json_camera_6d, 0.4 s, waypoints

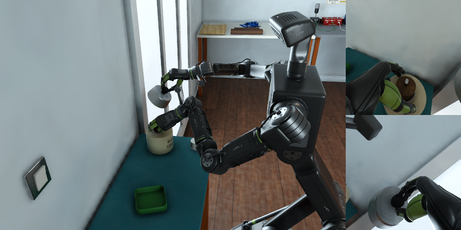R -33 -140 1518, -58 60 55, -81 -42 -40, 24, tips 16 26 125, 24 68 126, 6 61 124, -10 43 56, -22 42 51. L -67 50 1442, -31 39 87, 85 -30 44, 81, tips 15 2 124, 24 -94 126, 6 -93 125, -10 -40 66, -21 -39 59. Base. Camera 886, -5 -87 -49
{"right": {"position": [-0.033, -0.140, 1.518], "rotation": [0.006, 0.675, -0.738, -0.814, -0.425, -0.396], "gripper": 0.024, "thumb": [0.016, 0.026, 0.125], "index": [0.024, 0.068, 0.126], "middle": [0.006, 0.061, 0.124], "ring": [-0.010, 0.043, 0.056], "little": [-0.022, 0.042, 0.051]}, "left": {"position": [-0.067, 0.050, 1.442], "rotation": [-0.427, -0.870, 0.245, 0.851, -0.295, 0.435], "gripper": 0.081, "thumb": [0.015, 0.002, 0.124], "index": [0.024, -0.094, 0.126], "middle": [0.006, -0.093, 0.125], "ring": [-0.010, -0.040, 0.066], "little": [-0.021, -0.039, 0.059]}, "base": [0.000, 0.000, 0.000]}

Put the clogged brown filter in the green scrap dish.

{"right": {"position": [-0.033, -0.140, 1.518], "rotation": [0.007, 0.668, -0.744, -0.814, -0.428, -0.392], "gripper": 0.010, "thumb": [0.019, 0.046, 0.120], "index": [0.022, 0.051, 0.121], "middle": [0.006, 0.059, 0.122], "ring": [-0.010, 0.042, 0.056], "little": [-0.022, 0.042, 0.051]}, "left": {"position": [-0.067, 0.050, 1.441], "rotation": [-0.433, -0.869, 0.241, 0.846, -0.299, 0.442], "gripper": 0.044, "thumb": [0.015, -0.018, 0.124], "index": [0.024, -0.074, 0.126], "middle": [0.006, -0.077, 0.126], "ring": [-0.009, -0.040, 0.066], "little": [-0.021, -0.039, 0.059]}, "base": [0.000, 0.000, 0.000]}
